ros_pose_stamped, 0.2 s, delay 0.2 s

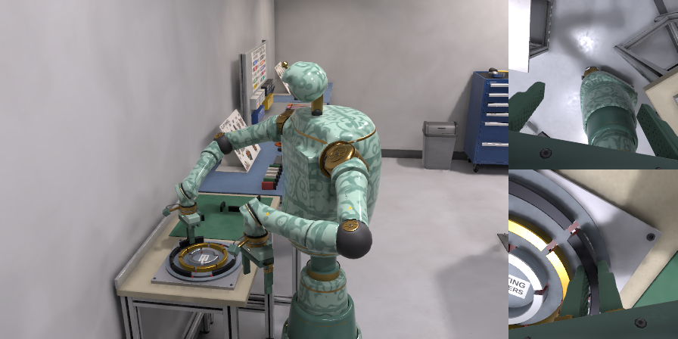R 464 -232 899, 1 0 -100, 25 -97 0, 12. L 337 297 1024, 0 0 -100, 27 -96 0, 110. Base. Camera 634 1437 1804, -24 -91 -35, -96 26 -3
right_pose: {position: {x: 0.4640, y: -0.2317, z: 0.8988}, orientation: {x: -0.992, y: -0.124, z: -0.003, w: 0.001}}
right_gripper: {position: 0.0120}
left_pose: {position: {x: 0.3368, y: 0.2966, z: 1.0236}, orientation: {x: -0.991, y: -0.137, z: 0.000, w: 0.001}}
left_gripper: {position: 0.1100}
base: {forward: 0.0000, left: 0.0000, turn_left: 0.000}

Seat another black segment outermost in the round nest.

right_pose: {position: {x: 0.4647, y: -0.2320, z: 0.8924}, orientation: {x: -0.992, y: -0.124, z: -0.001, w: -0.003}}
right_gripper: {position: 0.0000}
left_pose: {position: {x: 0.3366, y: 0.2967, z: 1.0235}, orientation: {x: -0.991, y: -0.137, z: 0.000, w: 0.001}}
